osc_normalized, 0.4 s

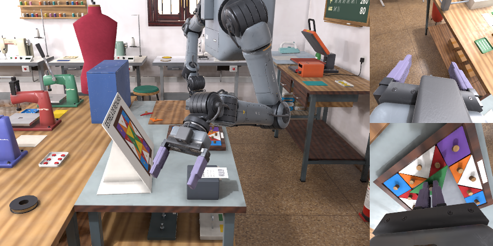R 85 -303 905, 0 -1 -100, -84 54 0, 11. L 306 564 1096, 49 59 -64, 77 -64 0, 94. Base. Camera 388 1268 1489, -14 -93 -34, -99 16 0

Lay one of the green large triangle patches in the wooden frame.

[0.036, 0.062, -0.015, -0.004, -0.002, -0.108, 1.00, 0.000, 0.000, 0.000, 0.000, 0.000, 0.000, -1.00, 0.000, 0.000, 0.000]
